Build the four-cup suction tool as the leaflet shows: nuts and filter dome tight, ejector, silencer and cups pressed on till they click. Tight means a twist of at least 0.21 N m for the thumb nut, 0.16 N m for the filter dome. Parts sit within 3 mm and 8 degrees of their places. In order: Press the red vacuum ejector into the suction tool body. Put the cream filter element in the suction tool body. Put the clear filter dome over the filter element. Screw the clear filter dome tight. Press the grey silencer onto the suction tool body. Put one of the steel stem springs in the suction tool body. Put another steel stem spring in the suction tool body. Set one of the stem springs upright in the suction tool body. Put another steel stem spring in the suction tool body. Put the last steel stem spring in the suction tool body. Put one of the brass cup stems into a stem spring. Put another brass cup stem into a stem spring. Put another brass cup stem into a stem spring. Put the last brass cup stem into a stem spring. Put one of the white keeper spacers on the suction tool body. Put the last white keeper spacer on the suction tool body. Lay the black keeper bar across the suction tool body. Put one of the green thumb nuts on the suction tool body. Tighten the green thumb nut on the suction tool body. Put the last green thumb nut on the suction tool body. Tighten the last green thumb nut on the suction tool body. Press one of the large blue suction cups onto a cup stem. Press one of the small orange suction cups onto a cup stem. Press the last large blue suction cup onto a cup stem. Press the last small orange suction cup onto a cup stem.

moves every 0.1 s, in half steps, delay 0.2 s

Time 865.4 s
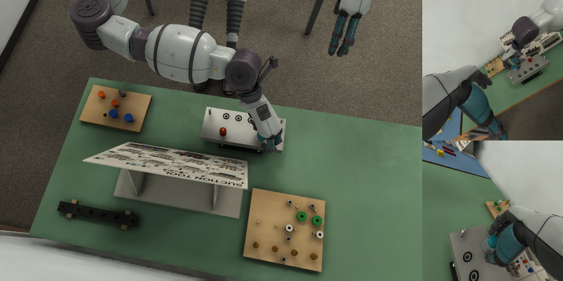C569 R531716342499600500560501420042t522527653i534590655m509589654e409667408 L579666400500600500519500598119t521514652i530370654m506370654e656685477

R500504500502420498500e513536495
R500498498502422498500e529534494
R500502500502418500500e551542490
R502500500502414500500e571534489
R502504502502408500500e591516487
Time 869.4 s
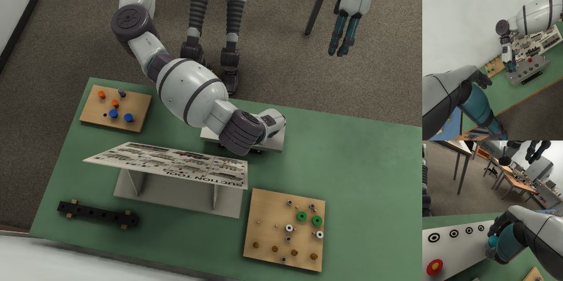C569 R531716342499600500586501550027t522534653i534581655m509582654e434671405 L579666400500600500519500598119t521514652i530370654m506370654e656686477

R500500500500538498500
R500502500500540498500
R500502500500540498500
R500502500500538498500e456482506
R500502500500538500500e461474507
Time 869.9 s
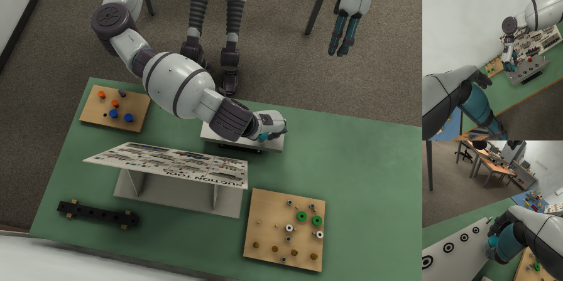C569 R531717342500600500598500518026t522534653i534581655m509582654e421669406 L579667400500600500519500598119t521514652i530370654m506370654e656685477

R502502500500538500500e465472507
R502502500500538498500e467474506
R502500500500538498500
R500500500500540500500
R500502498500540500500
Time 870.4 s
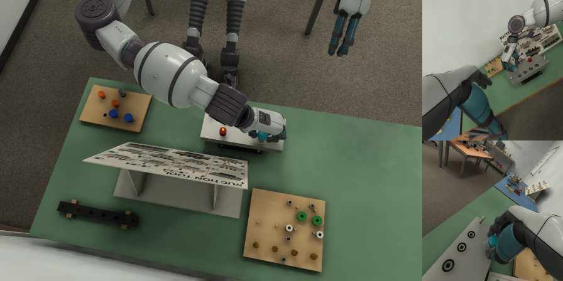C569 R531717342500600500599500485026t522534653i534581655m509581654e412662408 L579666400500600500519500598119t521514652i530370654m506370654e656685476

R500500498500538500500
R500502498498538500500e494448509
R500502498498538500500e498442511
R500502498498540500500e500442512
R500502498500540500500e508450509
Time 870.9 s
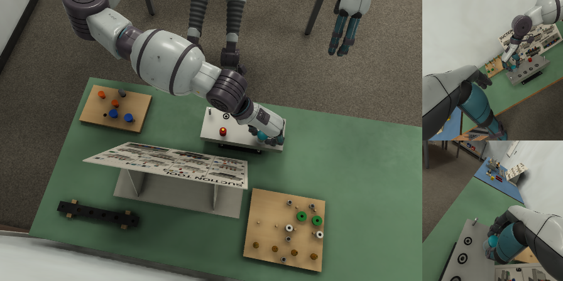C569 R531717342500600500588500453026t522534653i534581655m509581654e410650410 L579666400500600500519500598119t521514652i530370654m506370654e656685477

R500502498500538500500e512448510
R500502498500538500500e518446511
R500502500498540500500
R500502500498540500500
R500502498500538500500
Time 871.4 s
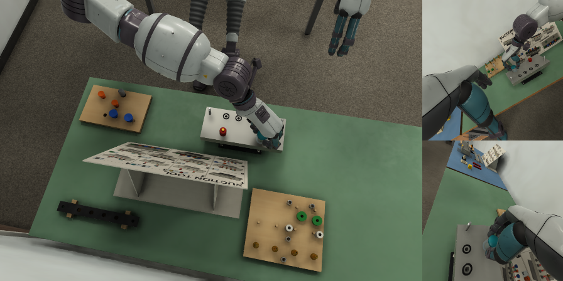C569 R531717342500600500567500426026t522534653i534581655m509581654e413638412 L579667400500600500519500598119t521514652i530370654m506370654e656685477

R500502498500538500500
R500502498500540502500
R500502498500540502500e530488498
R500502498500540502500e523506494
R498502498498538500500
